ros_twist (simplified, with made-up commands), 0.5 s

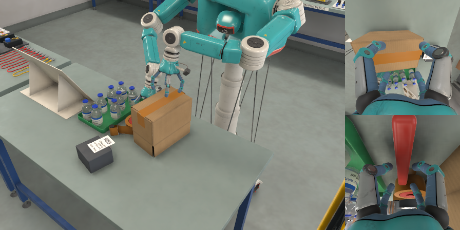R 504 -118 46, 36 10 -93, 43 86 26, 57, tips 0 -36 123, 35 0 123, 0 34 123, -36 0 122. L 539 112 310, 18 2 -98, 59 80 12, 90, tips 0 52 123, 52 0 123, 0 -52 123, -51 0 123. Base. Camera 1154 938 969, -49 -62 -61, -79 61 1

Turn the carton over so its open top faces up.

right_twist: {linear: {x: -0.080, y: -0.044, z: 0.209}, angular: {x: -0.03, y: 0.01, z: 0.04}}
right_gripper: {position: 0.058}
right_thumb: {thumb_x: 0.000, thumb_y: 0.003, thumb_z: 0.000}
right_index: {index_x: -0.003, index_y: 0.000, index_z: 0.000}
right_middle: {middle_x: 0.000, middle_y: 0.000, middle_z: 0.000}
right_ring: {ring_x: 0.003, ring_y: 0.000, ring_z: 0.000}
left_twist: {linear: {x: 0.000, y: 0.000, z: 0.000}, angular: {x: 0.00, y: 0.00, z: 0.00}}
left_gripper: {position: 0.090}
left_thumb: {thumb_x: 0.000, thumb_y: 0.000, thumb_z: 0.000}
left_index: {index_x: 0.000, index_y: 0.000, index_z: 0.000}
left_middle: {middle_x: 0.000, middle_y: 0.000, middle_z: 0.000}
left_ring: {ring_x: 0.000, ring_y: 0.000, ring_z: 0.000}
cmd_vel: {linear: {x: 0.000, y: 0.000}, angular: {z: 0.000}}
